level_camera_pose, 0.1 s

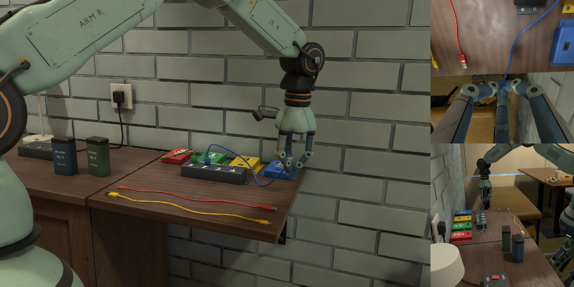R 183 282 839, -3 100 2, 80 1 60, 0, tips 0 -5 145, 5 6 145, -2 2 143. Base. Camera 1159, 0 26 97, 100 -1 0
R546570460497600502580501560000t500500500i500500500m500500500 B500500500

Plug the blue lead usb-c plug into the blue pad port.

R540569460497600502580502560000t500508495i490492493m507496495
